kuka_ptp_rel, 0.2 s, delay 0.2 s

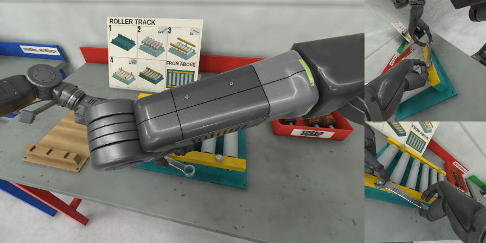R joints 122 -7 -94 107 80 -100 128, 378 107 106, 0 0 -100, 96 -29 0, 25, tips 15 27 125, 24 66 126, 6 67 125, -10 40 66, -21 39 60. L joints 114 73 -110 96 146 -68 -82, 443 287 68, 0 -27 -96, -1 96 -27, 0, tips 32 -78 95, 29 -110 122, 5 -40 64, -10 -38 59, -22 -37 55. Torso joints 178. Base. Camera 163 21 453, 68 16 -71, 20 -98 -3

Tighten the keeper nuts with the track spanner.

R: PTP_REL {A1 0.10, A2 0.23, A3 -0.16, A4 0.40, A5 0.05, A6 0.14, A7 0.19}
